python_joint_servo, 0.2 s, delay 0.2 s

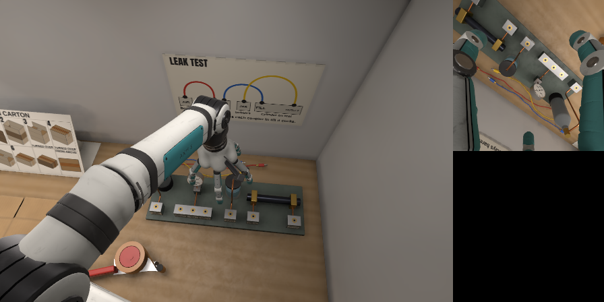R joints 4 12 103 -5 65 -95, 552 -55 392, 0 -8 -100, -4 100 -8, 154, tips 0 -86 147, 81 -26 148, 50 69 148, -50 69 148, -81 -26 148. Torso joints 755. Base. Camera 235 -199 1069, 49 19 -85, 37 -93 0
arm.servo_j([0.075, 0.203, 1.806, -0.086, 1.128, -1.653])
arm.gripper.move(0.154)
arm.move_thumb(0.000, -0.086, 0.147)
arm.move_index(0.081, -0.026, 0.148)
arm.move_middle(0.050, 0.069, 0.148)
arm.move_ring(-0.050, 0.069, 0.148)
arm.move_little(-0.081, -0.026, 0.148)
torso.move(0.755)
base.move(0.000, 0.000, 0.000)

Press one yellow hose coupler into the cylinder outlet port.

arm.servo_j([-0.007, 0.323, 1.707, -0.213, 1.100, -1.579])
arm.gripper.move(0.127)
arm.move_thumb(0.000, -0.071, 0.146)
arm.move_index(0.066, -0.022, 0.146)
arm.move_middle(0.041, 0.057, 0.146)
arm.move_ring(-0.041, 0.057, 0.146)
arm.move_little(-0.066, -0.022, 0.146)
